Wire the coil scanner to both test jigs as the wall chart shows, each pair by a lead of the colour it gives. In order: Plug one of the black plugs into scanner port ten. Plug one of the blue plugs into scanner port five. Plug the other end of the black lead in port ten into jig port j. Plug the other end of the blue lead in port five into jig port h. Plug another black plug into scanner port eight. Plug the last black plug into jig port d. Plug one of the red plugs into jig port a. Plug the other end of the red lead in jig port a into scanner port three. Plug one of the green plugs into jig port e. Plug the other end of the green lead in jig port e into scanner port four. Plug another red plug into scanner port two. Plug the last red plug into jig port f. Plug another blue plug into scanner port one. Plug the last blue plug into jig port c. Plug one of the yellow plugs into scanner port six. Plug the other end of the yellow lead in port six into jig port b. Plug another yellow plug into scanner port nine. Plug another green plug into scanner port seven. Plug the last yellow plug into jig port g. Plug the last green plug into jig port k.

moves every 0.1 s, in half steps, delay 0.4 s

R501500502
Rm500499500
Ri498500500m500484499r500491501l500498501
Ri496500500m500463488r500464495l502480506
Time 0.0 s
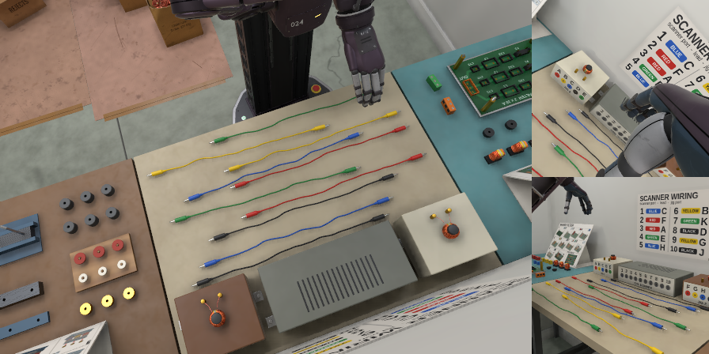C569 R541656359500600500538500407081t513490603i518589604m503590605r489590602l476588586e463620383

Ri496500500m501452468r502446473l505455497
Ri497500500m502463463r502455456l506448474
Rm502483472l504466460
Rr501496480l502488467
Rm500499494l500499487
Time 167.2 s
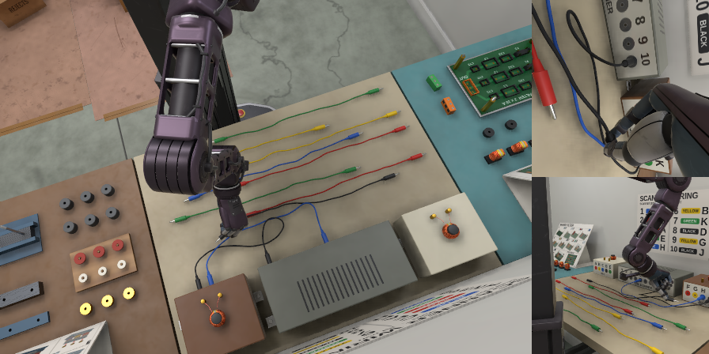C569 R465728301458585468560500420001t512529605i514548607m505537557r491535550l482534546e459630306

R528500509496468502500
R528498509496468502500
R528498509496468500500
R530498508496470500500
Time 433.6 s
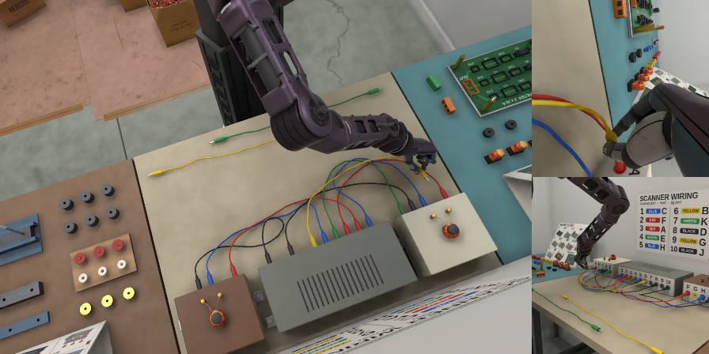C569 R588726338529579446588500547002t514529604i513550605m506537557r492535551l482534546e508646331

R507504481499502498500t499504499i500497499
R504502489t500504499r500500499
Rm500500501r500500501l500500501
hold
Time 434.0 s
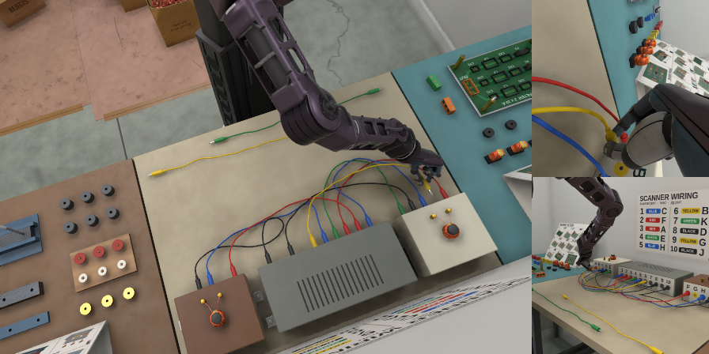C569 R591730331520579442595500533001t513529604i513549605m506537557r492535551l482534546e512649335

hold
hold
hold
hold
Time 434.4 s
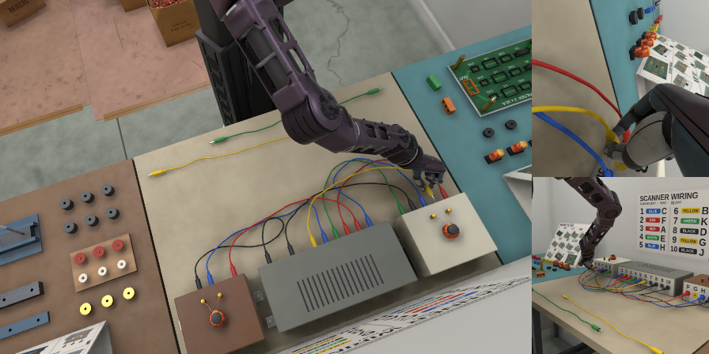C569 R592731328520579442595500532002t513529604i513550605m506537556r492535550l482534545e513650336

hold
R501498502500502500500
R504500498500508500500
R507500497500510500500
R505500496
R503498496
R500498496
R503498496
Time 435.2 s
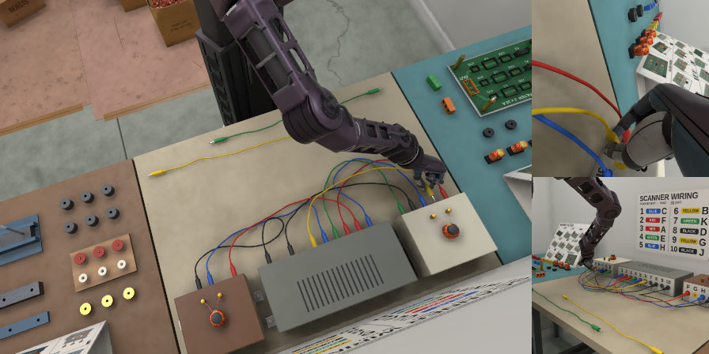C569 R592731328518579442596500529002t513529604i513550605m506537557r492535551l482534546e513650336

R503498496
R503498496
R501498497
R501498497
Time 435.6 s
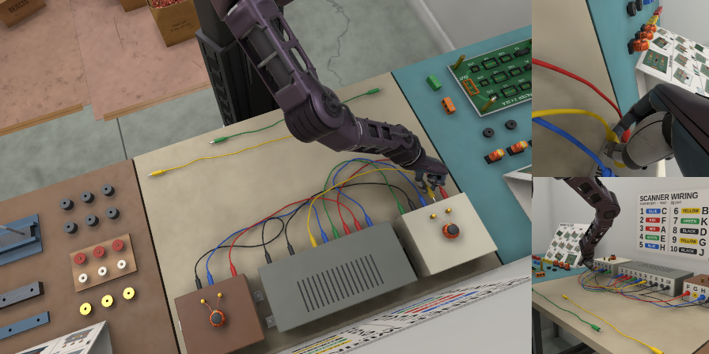C569 R593731327517579441596500527002t513529604i513550605m506537557r492535551l482534546e514650337

R501498497
R503500496
R503500496
hold
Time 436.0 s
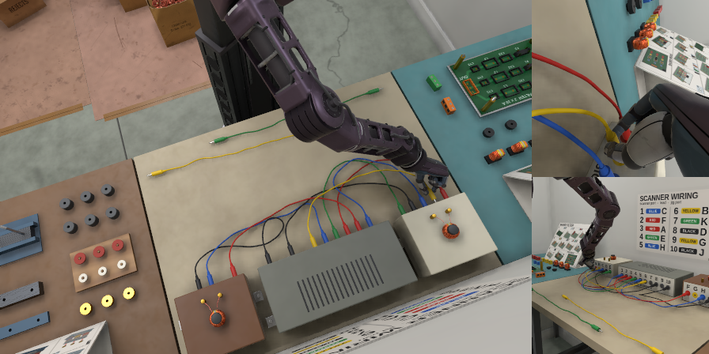C569 R593731326517579441596500527002t513529604i513550605m506537557r492535551l482534546e514650337

hold
Rt500506498i501496499
Ri501495499m500500499r500500499l500500499
R501498502t500508498i501493498
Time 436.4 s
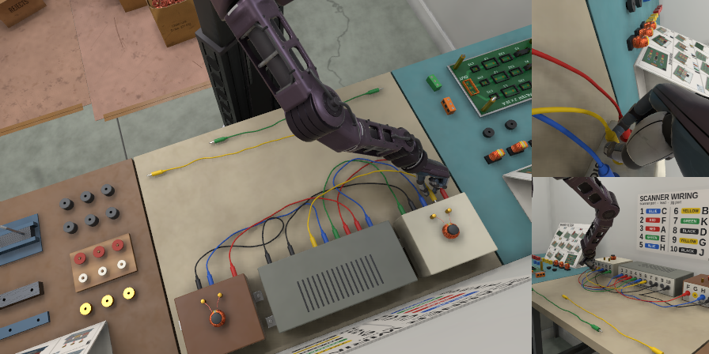C569 R594731325517579441596500527002t513529604i513550605m506537557r492535551l482534546e514650338

Rt500507498m500500498r500501498
Rl500500499
Rm500500498
hold
hold
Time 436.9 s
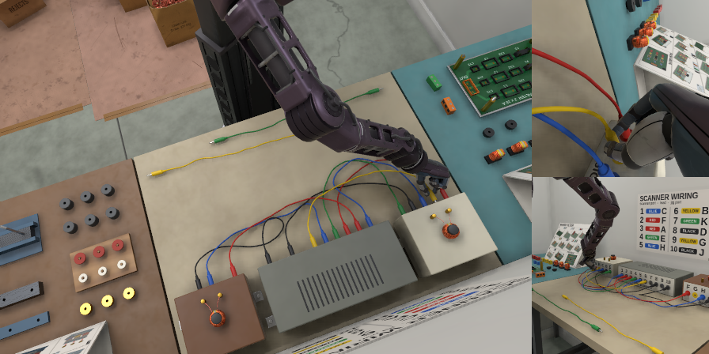C569 R594731325517579441596500527001t513530604i514550605m506537556r492535550l482534545e514650338

Rt500505499i501495499
Rt500501500i500499500
Rt500498500i500502500m500500501
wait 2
R499500503
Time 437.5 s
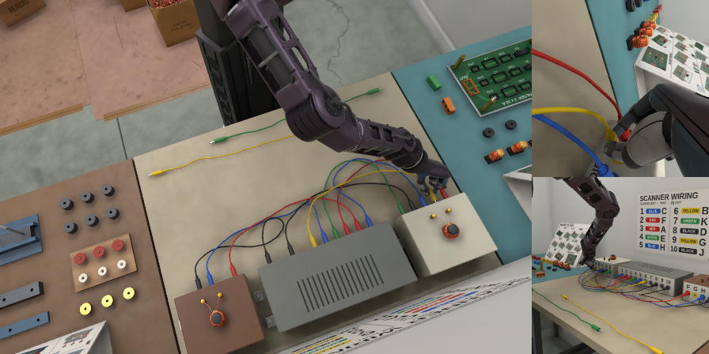C569 R594731325517579441596500527001t513530604i513550605m506537554r492536549l482534544e514650338

R498500505
R497500508500498500500
R496502511500496500500t500499500i500501500m500500502r500500502l500500501
R496502511498494501500r500500503l501498502
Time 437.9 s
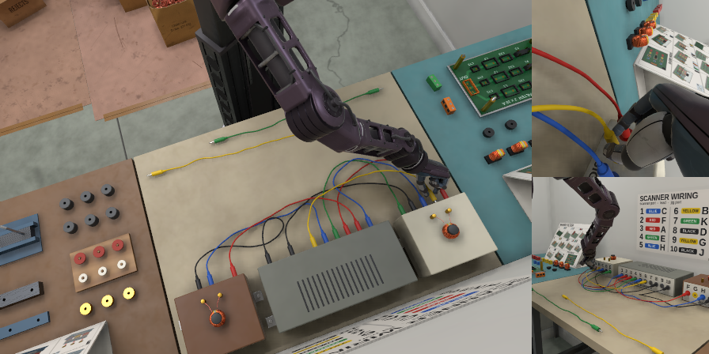C569 R594731325517579441596500527004t513528604i513551605m506537555r492536549l482534544e514650338

R494502512r500498505l501498503
R495502513500496500500t500499500m499500502r500499504
R496502511500496500500r500499503
R497502508l500500501
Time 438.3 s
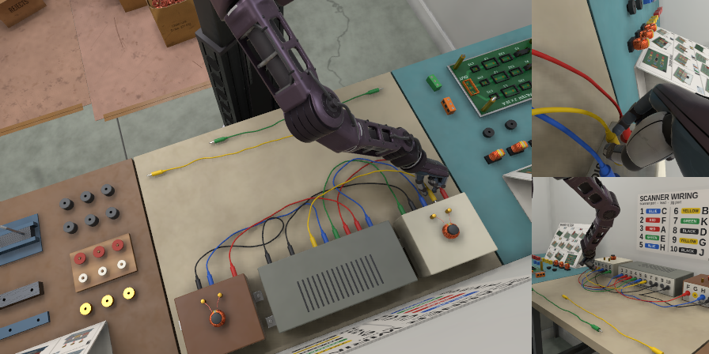C569 R593731326518579442596500529004t513527604i513552605m506537556r492536550l482534545e514650337

Rm500500502r500500501l500500501
Rl500500501
R501498502m500500502r500500501l500500501
Rt500501500i500498500m500500503l500501502
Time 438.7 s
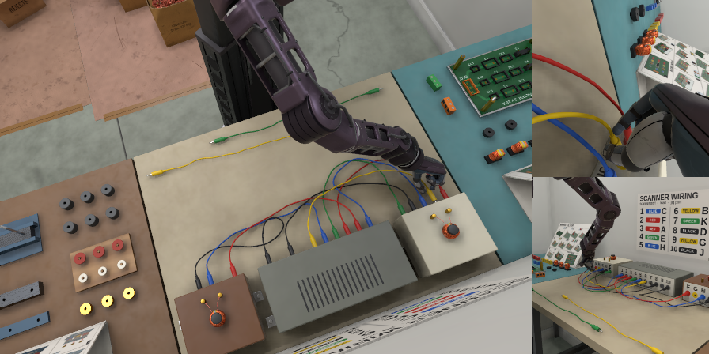C569 R592731327519579442595500532006t513526604i513553605m505537558r492534554l482532547e513651337

Rt500504500i500495500
R502498504
Ri500495500
Rt500503500i501495500
Rt500503500i501495500
Rt500502500i501497499
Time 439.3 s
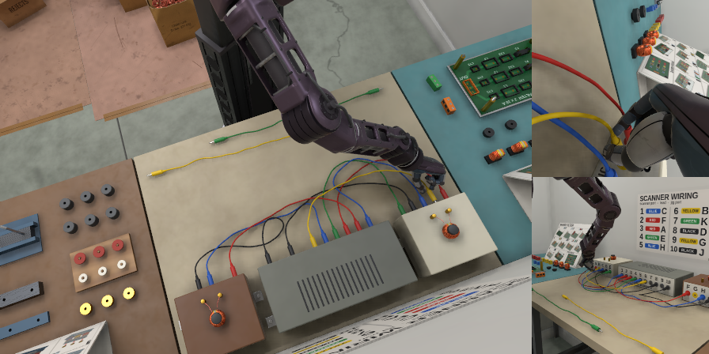C569 R592732328519579442595500532004t513527604i513551605m505537562r492534555l482533550e513651337

Rt500505498i501494497m500500498r500500498l500500498
Rm500500497
Rt501508498i501492498r500500497
Rm500500497l501500498
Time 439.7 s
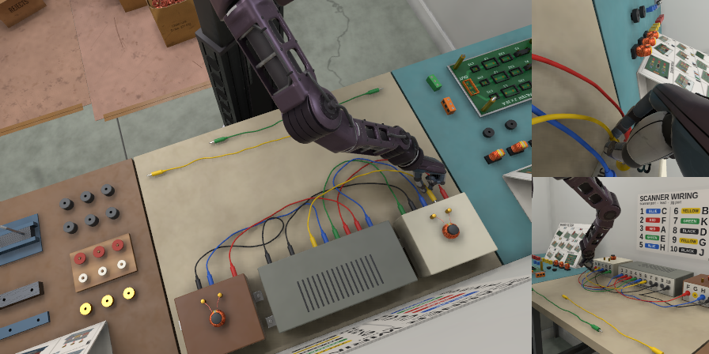C569 R593732328519579442595500532000t513530605i514547606m505537562r492534555l482533550e513651337

Rm500500497r500500498
Rt501508498i501492497r500500498l501500498
Rm500500497r500500498l500500498
Ri501491497r500500498
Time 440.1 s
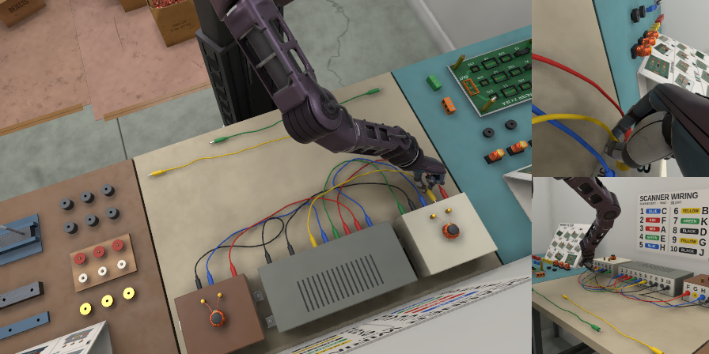C569 R593732328519579442595500532000t513530604i514546605m505537560r492534553l482533548e513651337

Rt500509497r500501498
Ri501490497m500500499l500501499
R501498497r500501498l500501499
R502496495t501510497i502489496m500501499l500501499
R504496489l500501499
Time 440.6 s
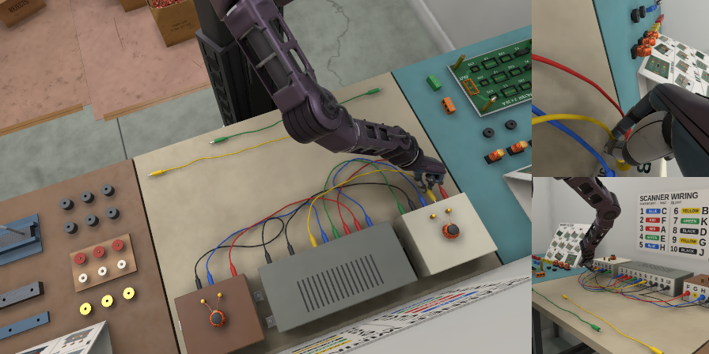C569 R592732328519579442595500532000t513531605i514546606m505537555r492534550l482533546e513651337

R503496488t501512496i502488495m500501499r500501499l500501499
R505498487t500513496i502487495m500500499l500501499
R503498488
R505498487m500500499r499500499
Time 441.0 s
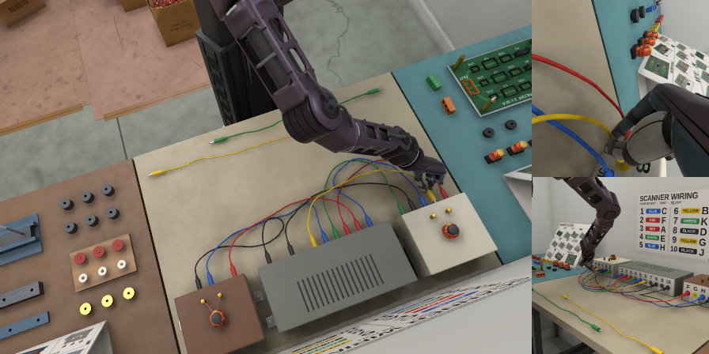C569 R593731328520579442595500532000t513531605i514545606m505537554r492535548l482534544e513651337

R503500483
R505500482
R504500480
R505500478
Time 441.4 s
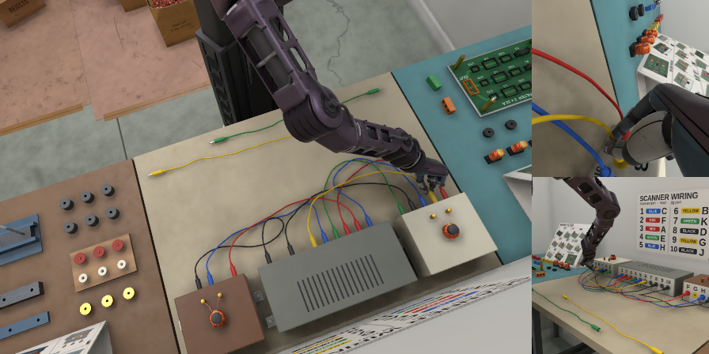C569 R593731326520579442595500532000t514531605i514545606m505538553r492536548l482535543e513650337

R503500479
hold
hold
hold
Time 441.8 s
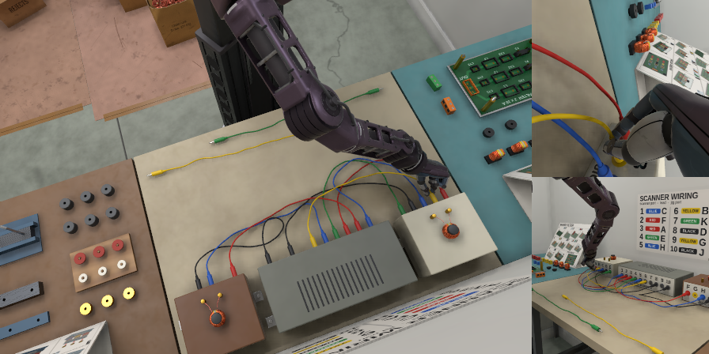C569 R594731325520579442595500532000t514531605i514545606m505538553r491536547l482535543e514651337

R501500484
R501500488
R500500491
R498500492
R497500495
R496500497
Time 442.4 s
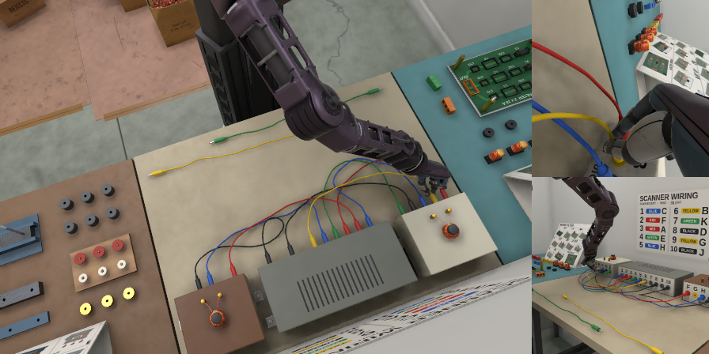C569 R594731325520579443595500533000t515531605i514545606m505538553r491536547l482535543e514650338

hold
hold
hold
R497500499
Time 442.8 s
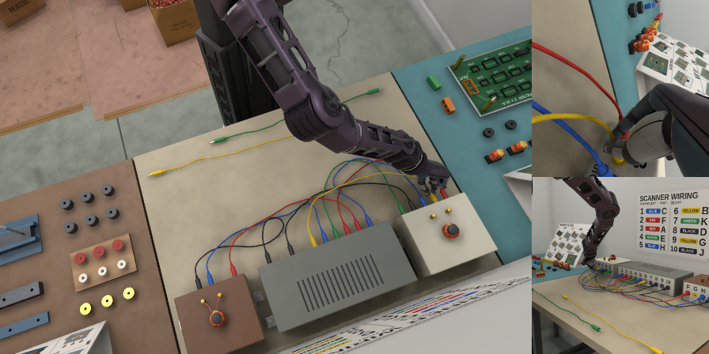C569 R594731325520579442595500532000t514531605i514545606m505538553r491536547l482535543e514650337

R496500502
R497500504
R496500506
R496500506
R497500508
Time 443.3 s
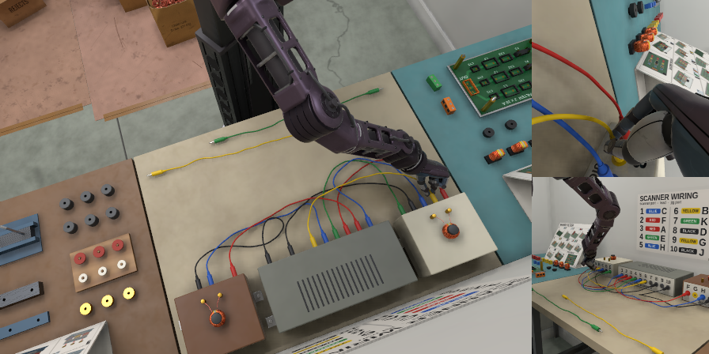C569 R594731325520579442595500532000t513531605i514545606m505538553r491536547l482535543e514651337

R497500508
hold
hold
Rt502510497i502488496
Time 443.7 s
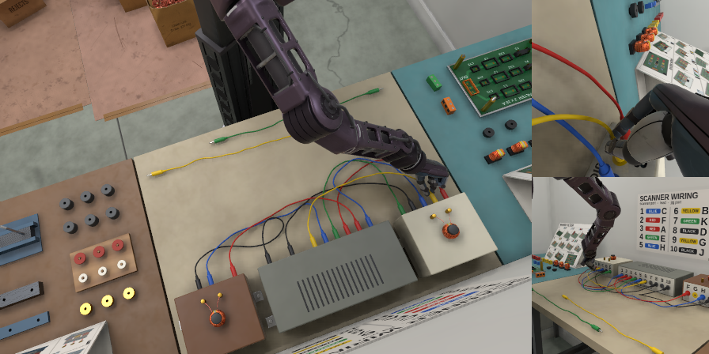C569 R593731325519579442595500532000t512532605i514545606m505538553r491536547l482535543e513651337

Rt501504498i501496498m500499504r500500501l500500501
Rt501496499i500504499m500498507r501498506l500499504
Rt501493500i499510500m500500505r501498507l501498504
Rt501493500i499508499m500500503l500499503
Rm500500502r500500504l500499503
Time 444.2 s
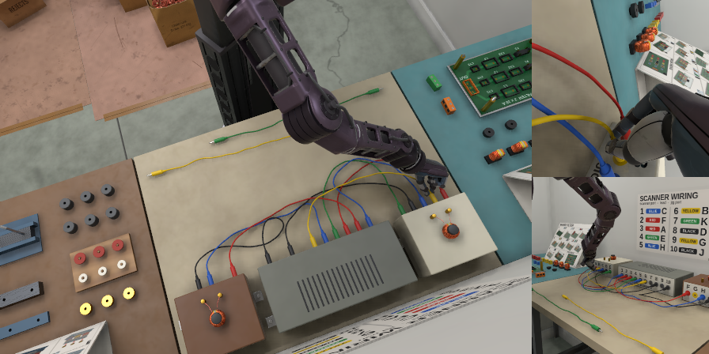C569 R593731325519579441595500532000t512532605i513546606m505538553r491536547l482535543e513651337

Rt500498500i500501499m500500502l500499503
Rm500500502
Rt500501500i500499500m500500502
Rt500501500
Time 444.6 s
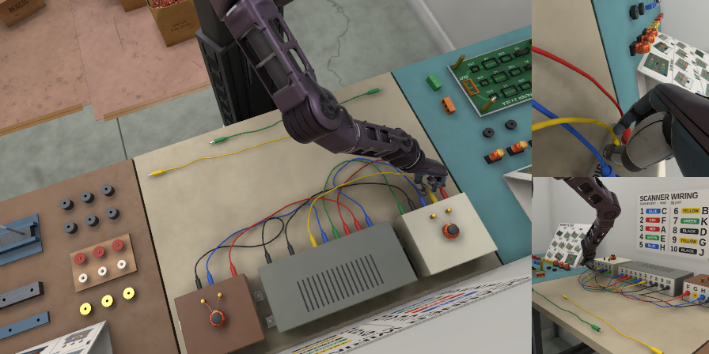C569 R593731326519579442595500532007t513526604i513554605m505537559r492534554l482534547e513651337

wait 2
R498488505
R496478511
R491466524
R487460537
R472454549500494500500
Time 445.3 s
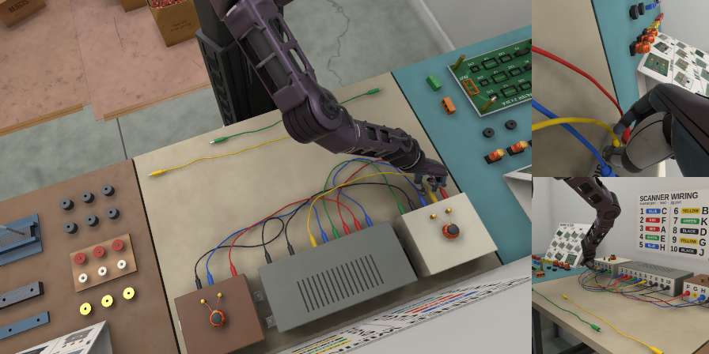C569 R593731326519579442595500532007t513525604i513554605m505537562r492534556l482533550e513651337

R460456552502484499500
R452468543503474501500
R453482531503468501500e457474470
R453490522503464501500
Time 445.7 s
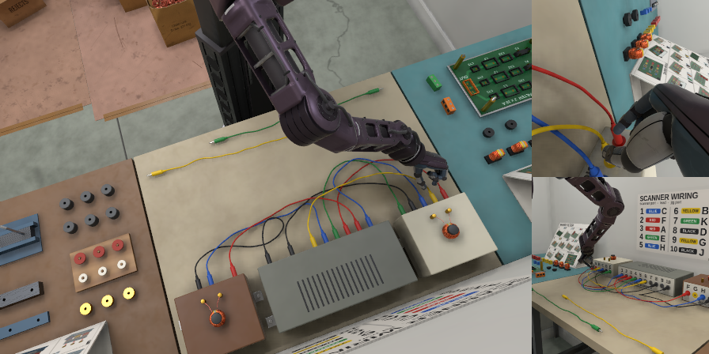C569 R591726330520579442595500532007t513525604i513554605m505537562r492534556l482533550e511647334

R452492520503464501500
R452492520503464501500
R452492520503464501500
R453494522503464501500
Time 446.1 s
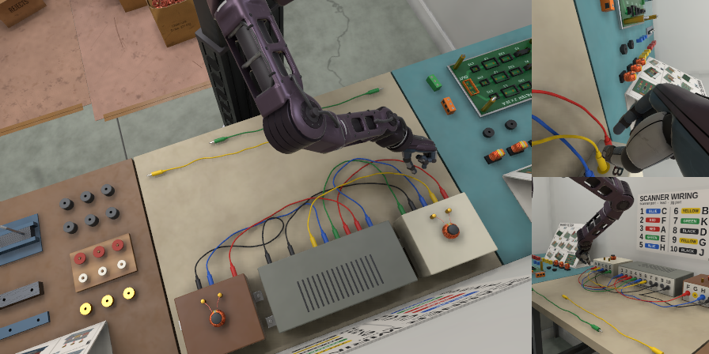C569 R583719338528579446589500545007t513525604i513554605m505537562r492534556l482533550e504641327

R449496524503464501500
R445502528503466501500
R441506534502466504500
R439512540502464504500
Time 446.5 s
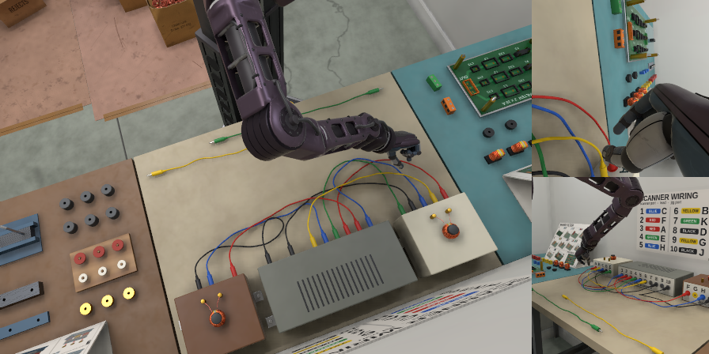C569 R574718342539580455576499565007t513525604i513554605m505537562r492534556l482533550e494638323

R440514542499464503500
R440516542501464502500
R441516543501464502500
R441514543501464502500
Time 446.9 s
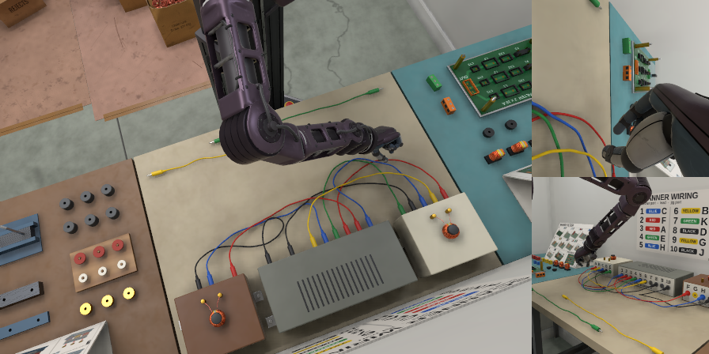C569 R564718347548581467559499581007t513525604i513554605m505537562r492534556l482533550e486637321

R441514543499464503500
R440514542499464503500
R440514542499464503500
R440514542501466502500
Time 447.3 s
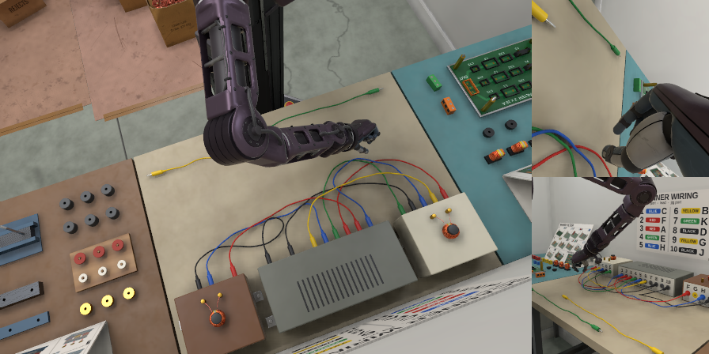C569 R552721355553582479538499593007t513525604i513554605m505537562r492534556l482533550e479638320

R440514542501466502500
R440514542502464504500
R442516541499464503500
R451522536500468500500
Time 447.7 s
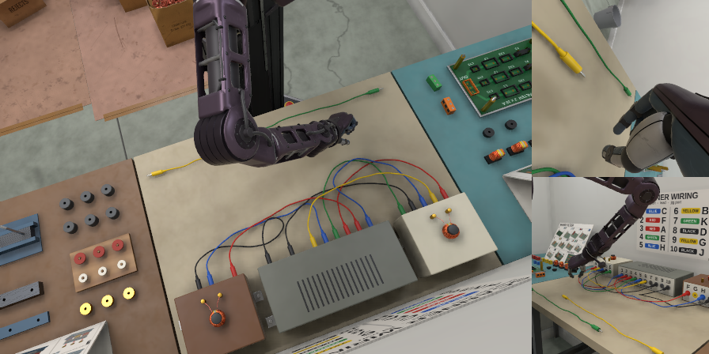C569 R540724363556582492514500599007t513525604i513554605m505537562r492534556l482533550e476638320

R461530534501474497500
R474538525502480495500
R489542519503486492500
R497538512501492493500
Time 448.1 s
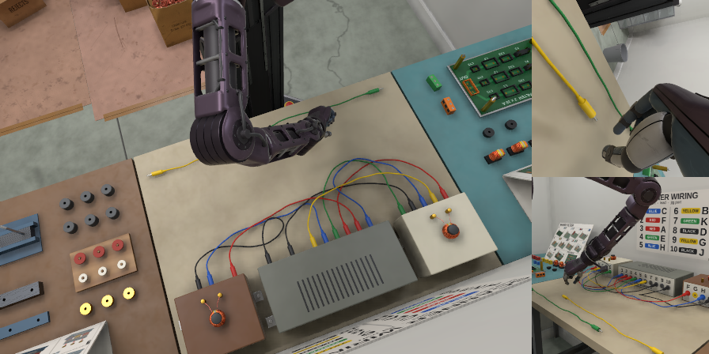C569 R528726371555583505491500600007t513525604i513554605m505537562r492534556l482533550e475638320

R500530509501496493500
hold
hold
R501500502
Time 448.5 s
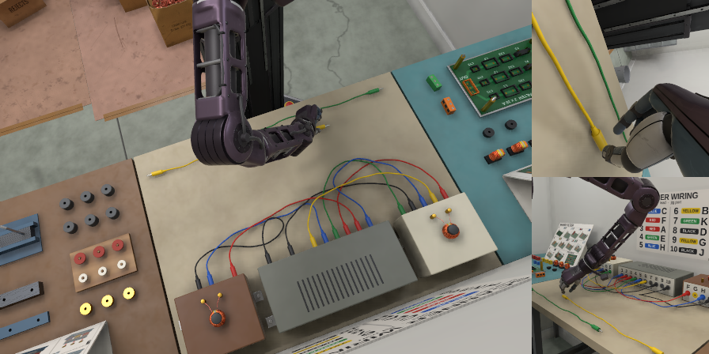C569 R522733376557581514476499597007t513525604i513554605m505537562r492534556l482533550e473644323

hold
hold
hold
hold
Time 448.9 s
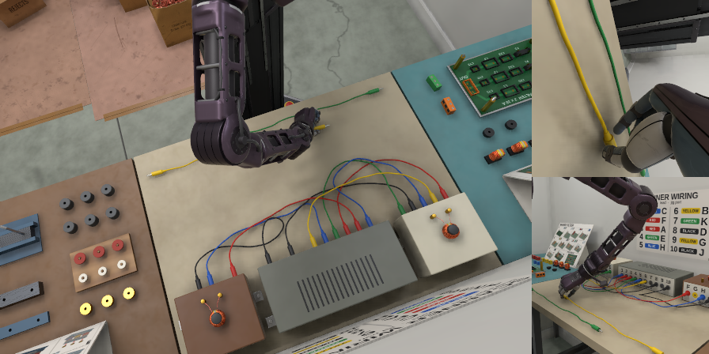C569 R522737377559579516475499597007t513525604i513554605m505537562r492534556l482533550e472649325

R504500500
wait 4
R501502502
R501504502
R501504502
R499504503
hold
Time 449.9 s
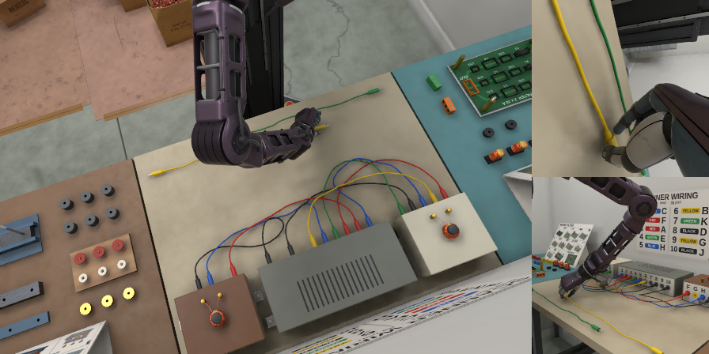C569 R523737376559579516475499597007t513525604i513554605m505537562r492534556l482533550e472649325

R501502502
hold
Rt501505499i501496499m500500499r500500499l500500499
Rt501507498i501493498m500500497r500500497l501500498
